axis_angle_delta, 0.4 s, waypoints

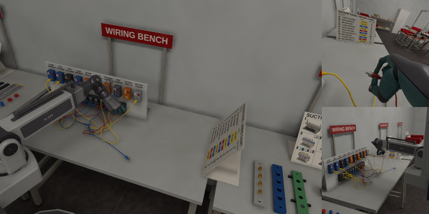R 635 -118 187, 38 -9 -92, -21 -98 0, 0, tips 18 36 104, 22 58 103, 7 33 70, -8 28 64, -17 31 57. Base. Camera -184 -915 1047, 68 44 -58, 57 -82 6

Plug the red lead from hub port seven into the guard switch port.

position: 7.1 7.2 -2.2; rotation: 0.00 0.08 1.00 28.7; thumb: 0.2 1.0 -0.6; index: -0.1 -1.0 -0.6; middle: 0.0 0.0 0.0; ring: 0.0 0.0 -0.1; little: 0.1 0.0 0.2
base: 0.0 0.0 0.0
